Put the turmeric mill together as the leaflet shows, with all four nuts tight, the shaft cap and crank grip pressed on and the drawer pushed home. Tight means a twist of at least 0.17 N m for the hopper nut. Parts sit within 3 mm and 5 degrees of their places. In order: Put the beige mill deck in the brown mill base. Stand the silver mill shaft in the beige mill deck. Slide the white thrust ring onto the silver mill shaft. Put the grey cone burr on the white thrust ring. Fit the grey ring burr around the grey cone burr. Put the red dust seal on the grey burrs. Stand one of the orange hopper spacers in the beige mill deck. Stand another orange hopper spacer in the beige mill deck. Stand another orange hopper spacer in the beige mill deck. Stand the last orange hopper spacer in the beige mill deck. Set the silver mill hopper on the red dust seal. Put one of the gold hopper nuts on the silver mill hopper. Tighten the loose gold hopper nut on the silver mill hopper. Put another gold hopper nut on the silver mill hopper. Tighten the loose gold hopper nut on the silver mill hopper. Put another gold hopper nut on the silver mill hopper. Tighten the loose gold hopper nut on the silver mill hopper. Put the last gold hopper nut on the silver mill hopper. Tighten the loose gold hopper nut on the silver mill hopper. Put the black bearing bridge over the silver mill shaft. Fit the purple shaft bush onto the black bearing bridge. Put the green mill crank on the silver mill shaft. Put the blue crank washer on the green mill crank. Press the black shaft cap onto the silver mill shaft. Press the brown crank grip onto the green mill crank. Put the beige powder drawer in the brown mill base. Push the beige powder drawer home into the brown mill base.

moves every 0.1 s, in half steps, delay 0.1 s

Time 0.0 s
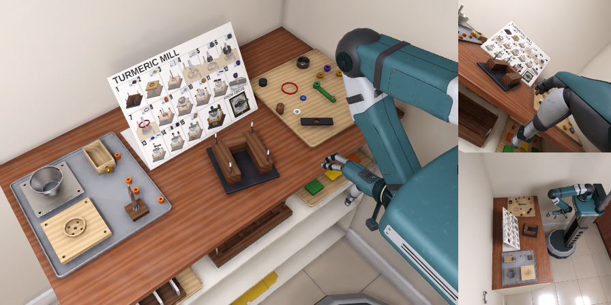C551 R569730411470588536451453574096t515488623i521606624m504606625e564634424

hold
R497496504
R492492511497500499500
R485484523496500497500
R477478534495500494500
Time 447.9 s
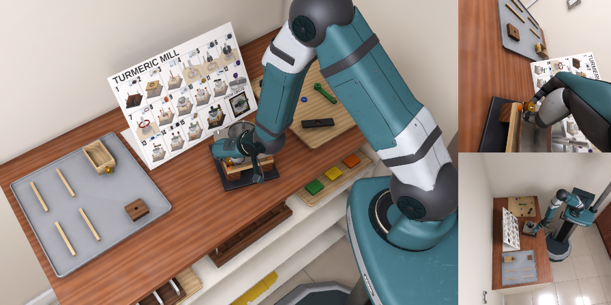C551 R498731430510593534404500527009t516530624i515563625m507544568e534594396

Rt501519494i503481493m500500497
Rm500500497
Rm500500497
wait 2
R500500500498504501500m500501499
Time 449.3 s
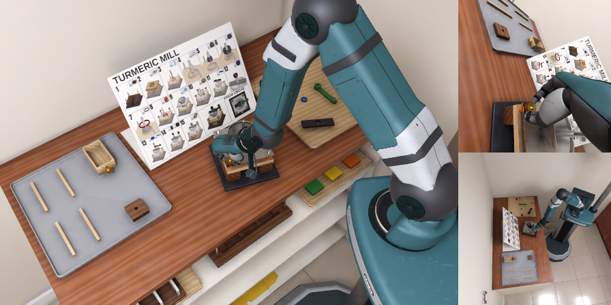C551 R498731430510598519410500544009t513530624i515563625m507545563e536593397

R502498504491514504500
R502498504493512504500t505519494
hold
hold
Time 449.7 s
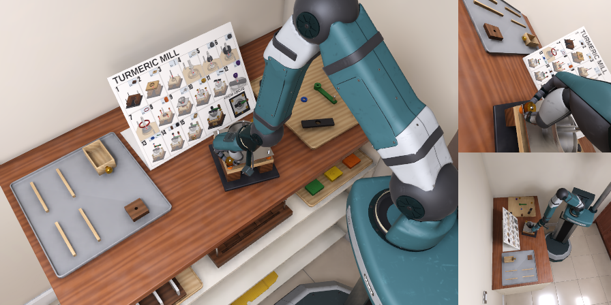C551 R498731430508599514414500550009t513530624i516563625m507545563e536593397

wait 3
R503498501498504501500t507519494i503482494
R504498503496510504500
R504498503494514505500
R504500503492514506500
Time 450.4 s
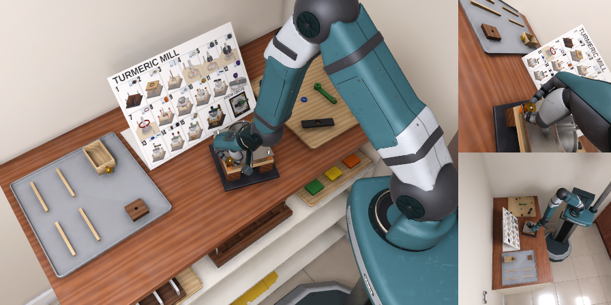C551 R498731430507599511416500554009t513530624i517563625m507545563e537593397

R504500503492514506500
R504498503492514506500
R504498503492516506500t508520494
R504498503492516506500
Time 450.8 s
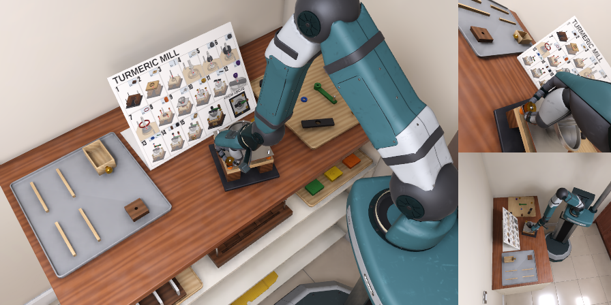C551 R498731430503600505422499562009t512530624i517563625m507545563e537593398

R504500503493512504500
Rt510520494
hold
hold
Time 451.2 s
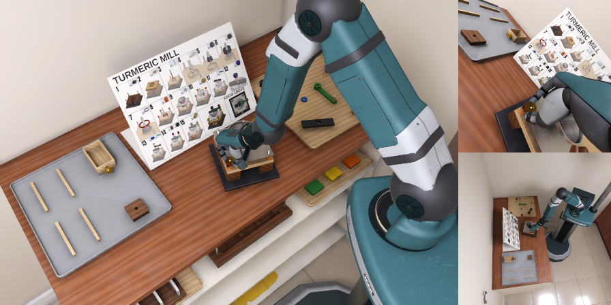C551 R498731430501600501426500567009t512530624i517563625m507545563e537593398

hold
hold
Rt511520493i501482494
hold
R504500503
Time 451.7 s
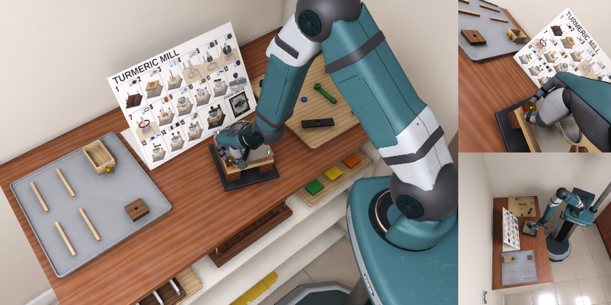C551 R498731430501600501426500567009t514530624i516563625m507545563e537593398

hold
R500500500500500500500t502517494i503482494
hold
Rt499515495
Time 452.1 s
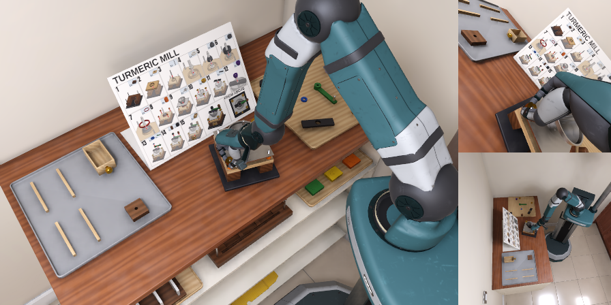C551 R497731430501600501426500567006t522533623i515563625m507545563e537593398

hold
Rt498515495
hold
hold
Rt497516495
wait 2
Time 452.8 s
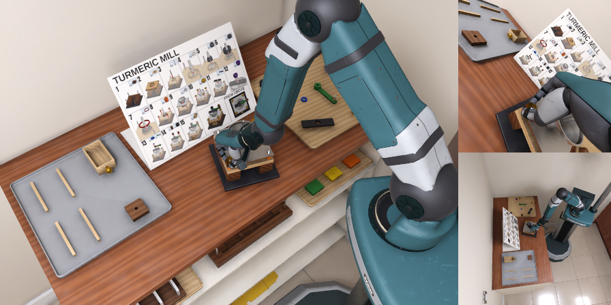C551 R497731430501600501426500567006t521533624i515563625m507545563e537593398

hold
R500500500t496516494i503481493
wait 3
Rt496515495i503482494
Rt498507498i501491498
Rt500499500i500501500
Rt500498500i500502500
Rt500496500i500504500
Rt498493500i500506500m500499503
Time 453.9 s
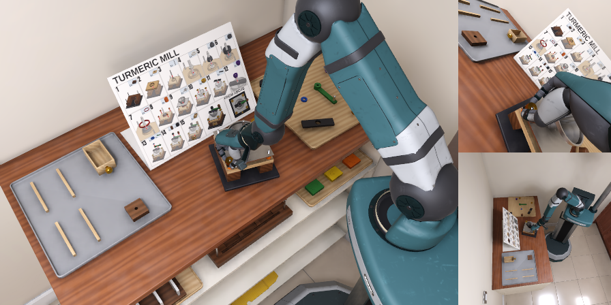C551 R497731430501600501426500567010t520530624i515565625m507545563e537593398

Rt496492501i500507500m500500504
Rt496495501i500504500m500500506
Rm499500506
R501500502502498499500t498499500m499500506
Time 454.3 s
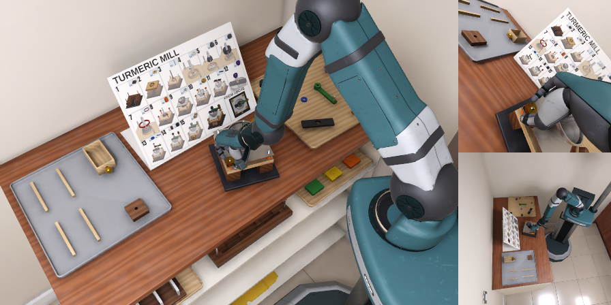C551 R497731430501600501426500567020t517523625i515571625m507544569e537593398

R503500501m500499505
R503500501503494496500m500500502
R500498500506490495500m500500502
R500498500508484494500
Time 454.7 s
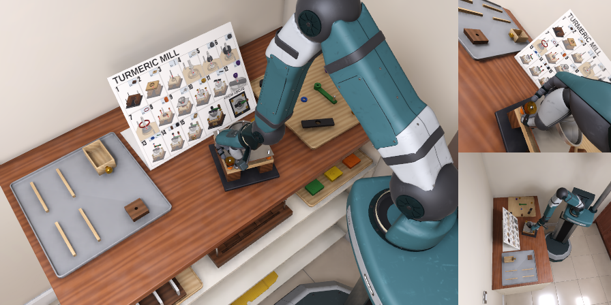C551 R498731430503600504423500563020t516522624i515571625m506544573e537593398

R500500500510482493500
R500500500512482492500m500500501
R499500498512480492500
R501500497510482493500
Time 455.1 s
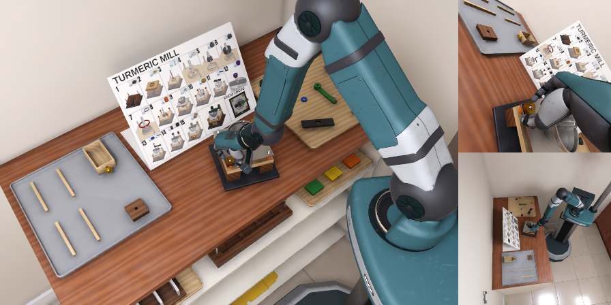C551 R498731431508599513415500552020t516522624i515571625m506544574e537593397

R501500497511484495500
R500500500509488496500
R500500500505492497500
hold
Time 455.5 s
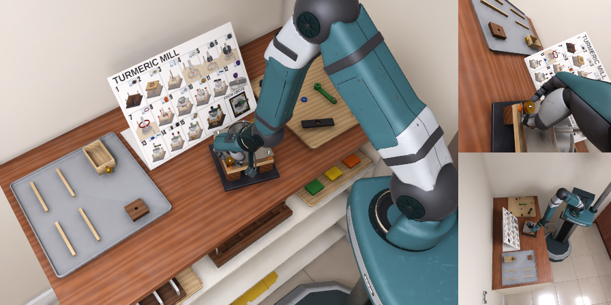C551 R498731431510598520410500544020t516522624i515571625m506544574e536593397

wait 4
R497500499500498500500
hold
hold
Rt500501500i500499500
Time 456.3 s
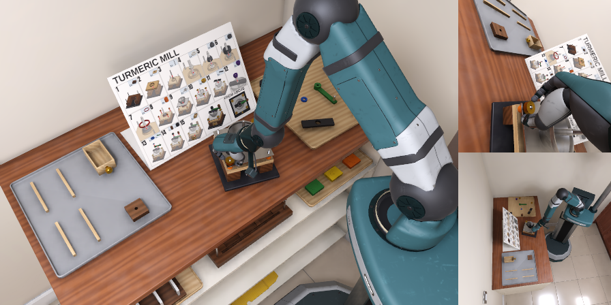C551 R498731431510598520410500543020t516523624i515571625m506544574e536593397

Rt500505500i500495500
hold
Rt500505500i500495500
Rt499505500i500495500
Rt499504500i500495500
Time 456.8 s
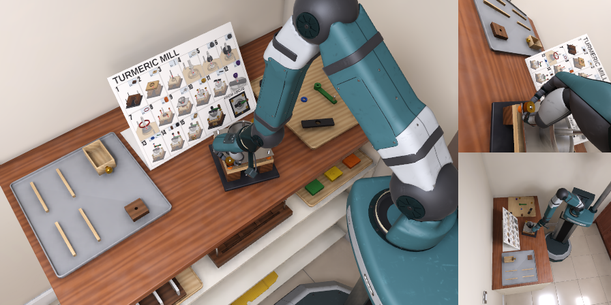C551 R498731431510598520410500543012t516528625i515566626m506544574e536593397

Rt499500500i500495500
Rt500503499i500496499
Rt501510497i502491497m500500497
Rt501516495i502486495
Rt501516495i502485495m500500497
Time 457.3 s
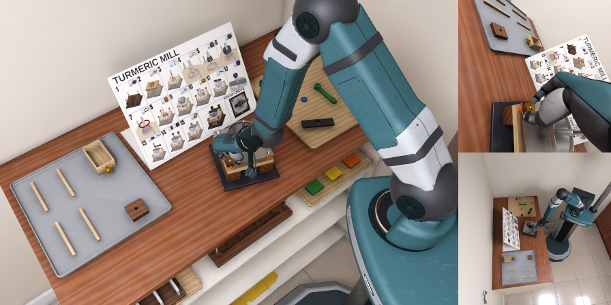C551 R498731431510598520410500543009t516530624i515563625m506544572e536593397

Rt501516495i502485495m500500497
Rm500500497
Rm500500497
Rm500500497
hold
Rm500500497
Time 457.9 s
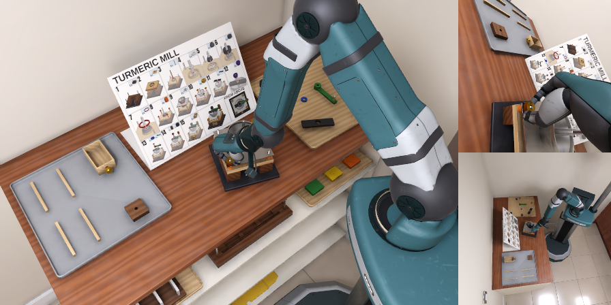C551 R498731431510598520410500543009t516530624i515563625m506544567e536593397

hold
R500500500496504502500m500500497
R500498500493510504500
R501498502491514504500
R501498502491514504500m500501498
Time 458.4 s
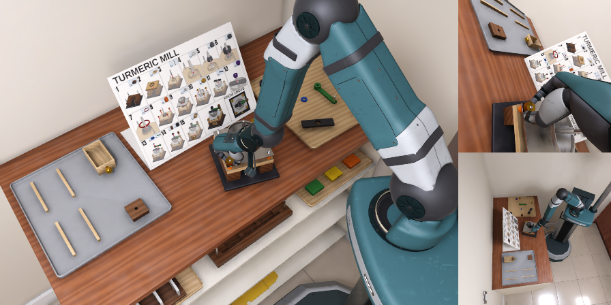C551 R498731430509598516412500548009t515530624i515563625m507544564e536593397

R501498502491514504500
R501500502492514506500
R501498502492514506500
R504498503492514506500
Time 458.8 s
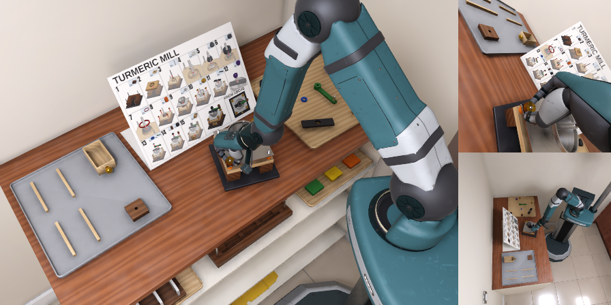C551 R498731430506599509417500556009t513530624i516563625m507545562e537593397

R504500503495510503500t505515495
R503498501496504502500
hold
hold
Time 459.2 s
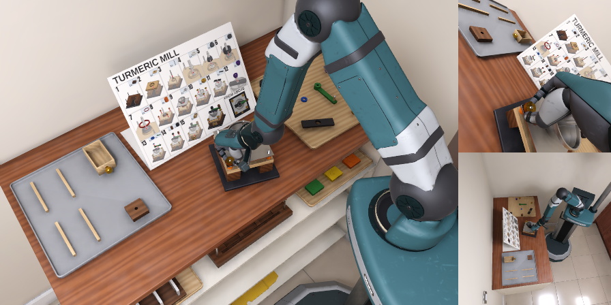C551 R498731431505600506421500561009t513530624i516563625m507545562e537593397

R503500501500500500500
hold
Rt506515496
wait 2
R503498501498504501500
R503498501496508504500
R504498503496510504500
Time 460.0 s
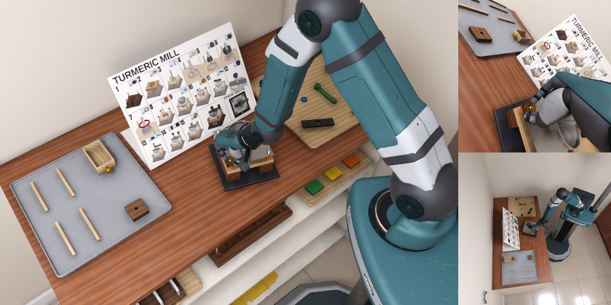C551 R498731431504600505422500562009t513530624i516563625m507545562e537593398

R504498503494512505500t507516496
R504498503494512505500
R504498504494512505500
R504500503496510504500
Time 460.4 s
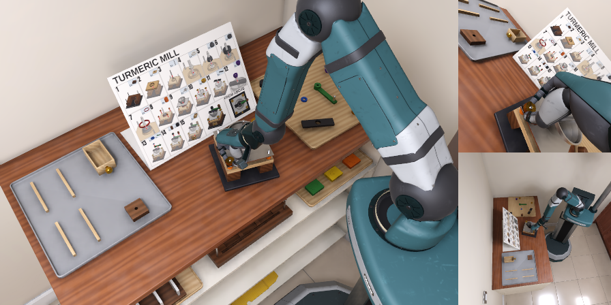C551 R498731431500600501427500568009t513530624i516563625m507545562e537593398

hold
hold
hold
Rt508516495
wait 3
Rt509516495
R505498502
hold
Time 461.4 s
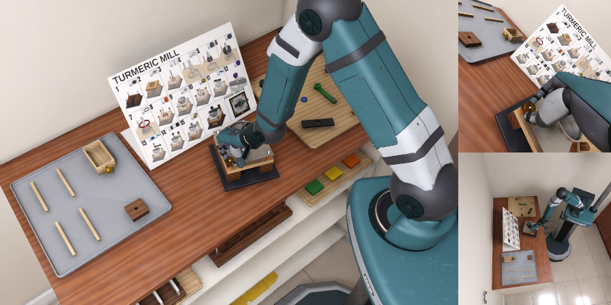C551 R498731431499600499429500571009t513530624i516563625m507545562e538593398

hold
R503500501
hold
R499500498
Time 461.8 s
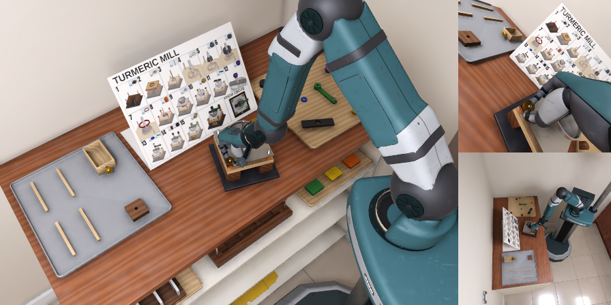C551 R499731431499600499429500571009t516531624i515563625m507545562e538593398

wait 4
Rt503508498i501492498
Rt500501500i500499500
Rt500498500i500502500
Rt500496500i500504500
Rt501491500i500509500m500500502
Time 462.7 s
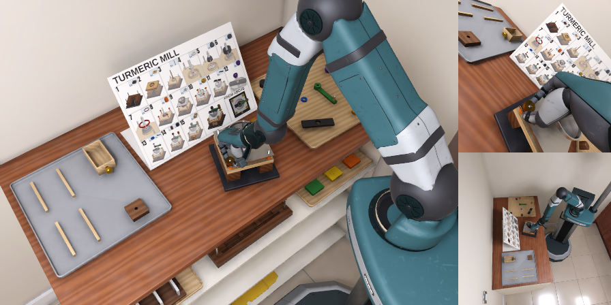C551 R498731431499600499429500571012t515528624i515566625m507545562e538593398

Rt500489500i500511500m500499507
Rt500492500i500508500m500499508
Ri500503500m500498508
Rm500500505
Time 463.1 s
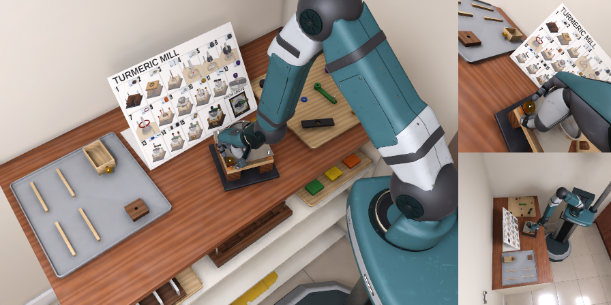C551 R498731431499600499430500571026t516519624i515576625m507544570e538593398

Ri500499500m500500504
R500498500t499490500i500509500
R497494499t499487500i500512500
R496490497500498500500t500491500i500509500
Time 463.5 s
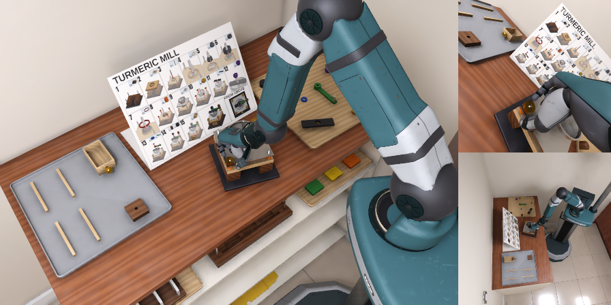C551 R498730431499600499430500571036t515512624i515582626m507544574e538592398

R496490497t500484500i500515500
R499492498t501481499i501520498
hold
Rt500489498
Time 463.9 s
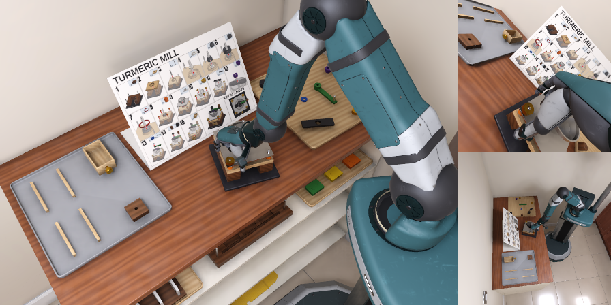C551 R498728431499600499429500570066t515492624i515603624m507544574e539591397

Rt500496499i500503499
hold
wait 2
R498500501
hold
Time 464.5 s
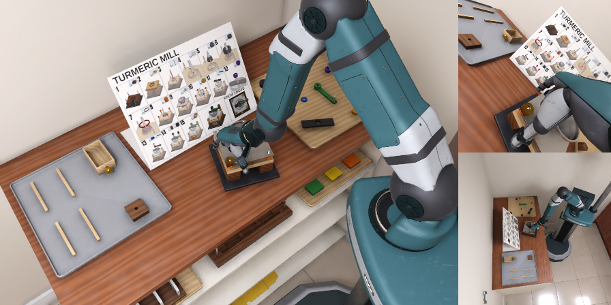C551 R498728431499600499429500570072t515488623i516606623m507544574e539591397

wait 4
Ri501500500m499500504
Ri504500500m499501520
Ri507500501m498522542
Ri507500501m500555546
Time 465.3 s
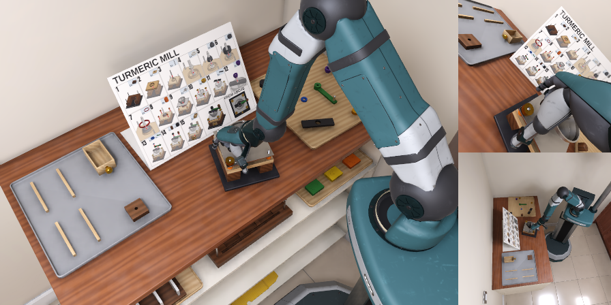C551 R498728431499600499429500570071t515488623i518606624m506543586e538591397

Rm501555531
Rm502539510
Rm501520500
hold
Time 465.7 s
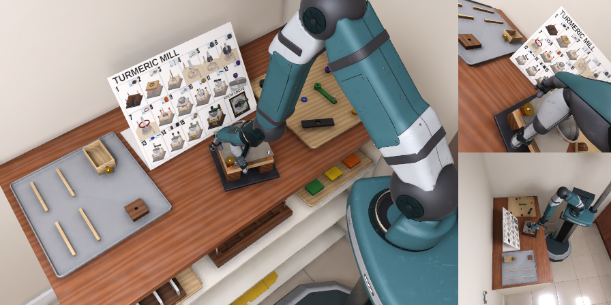C551 R498728431499600499429500570096t515488623i524606624m506599626e538591397

hold
hold
Rt500517502i500488501m500488500
Rm500488500
